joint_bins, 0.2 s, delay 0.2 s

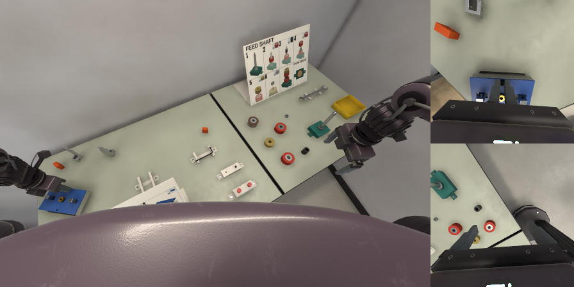R joints 121 88 -132 113 -79 -4 -156, 360 -421 193, 0 0 -100, -100 0 0, 110. L joints 48 91 -90 82 -49 6 -106, 288 599 55, 0 0 -100, -16 -99 0, 9. Torso joints 852. Base. Camera 119 0 725, 48 -1 -88, -1 -100 0

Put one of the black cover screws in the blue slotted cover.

128 128 128 128 128 128 128 255 128 127 128 127 128 128 129 51 128 128 128 128
